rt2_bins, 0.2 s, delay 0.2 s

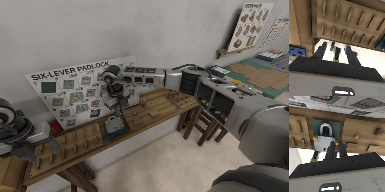R 501 -81 78, 0 0 -100, 39 -92 0, 13. L 412 207 92, 0 0 -100, 6 -100 0, 61. Base. Camera 117 -36 489, 70 -32 -64, -42 -91 0

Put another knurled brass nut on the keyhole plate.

0 128 130 125 128 128 137 255 128 128 128 128 128 128 113 128 128 128
